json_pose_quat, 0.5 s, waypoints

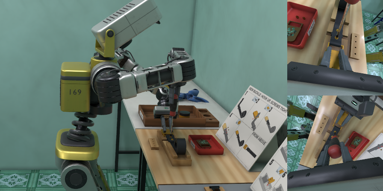R 370 159 1016, 0 1 -100, 75 66 1, 28. L 369 218 853, 1 -77 -64, -100 -1 0, 22. Base. Camera -74 -1634 1528, 16 95 -26, 99 -15 6
{"right": {"position": [0.370, 0.159, 1.016], "rotation": [0.003, -0.410, -0.912, -0.006], "gripper": 0.028}, "left": {"position": [0.369, 0.218, 0.853], "rotation": [0.299, 0.645, -0.635, 0.302], "gripper": 0.022}, "base": [0.000, 0.000, 0.000]}

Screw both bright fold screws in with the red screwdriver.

{"right": {"position": [0.371, 0.158, 1.011], "rotation": [0.004, -0.574, -0.819, -0.002], "gripper": 0.018}, "left": {"position": [0.369, 0.219, 0.852], "rotation": [0.299, 0.645, -0.635, 0.301]}, "base": [-0.001, 0.000, 0.000]}
